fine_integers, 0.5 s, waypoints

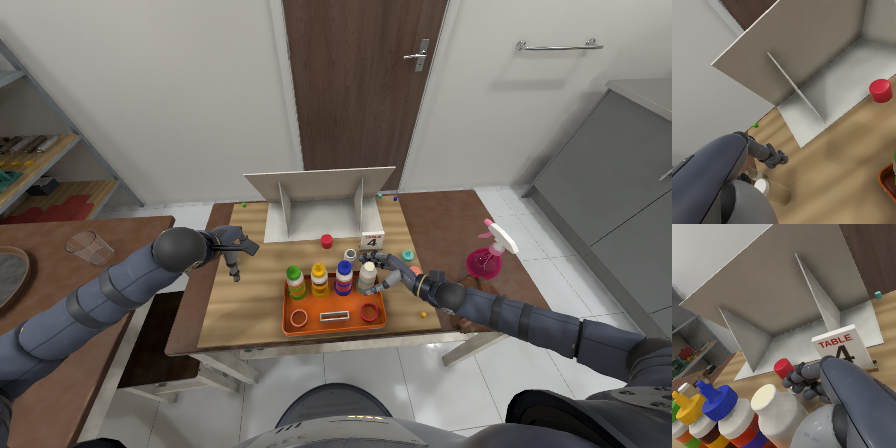R 441 -116 95, 2 94 -35, 100 -2 0, 88, tips 15 -4 124, 21 98 126, 4 100 125, -12 99 122, -28 98 106. L 469 201 178, 0 0 -100, -100 6 0, 87, tips 15 4 125, 23 -96 127, 6 -100 125, -10 -40 66, -21 -39 59. Base. Camera 127 -6 702, 63 -6 -77, -9 -100 0
44098,-11581,9489,-14891,-14545,-10318,8837,1491,-424,12442,2053,9789,12559,437,10038,12545,-1219,9905,12181,-2806,9810,10553,46908,20099,17803,21547,-22811,-34,8743,1516,413,12476,2305,-9634,12705,618,-10027,12522,-1023,-3978,6649,-2094,-3879,5948,0,0,0

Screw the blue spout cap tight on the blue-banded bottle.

44225,-6858,8893,-14913,-14551,-10331,7282,1494,340,12455,2149,9103,12564,442,9051,12543,-1214,9131,12178,-2801,8983,10898,45651,7775,18868,25649,-18160,0,7683,1522,-395,12438,2358,-10240,12533,616,-9049,12526,-1032,-3990,6600,-2053,-3867,5997,-22,-3,-2
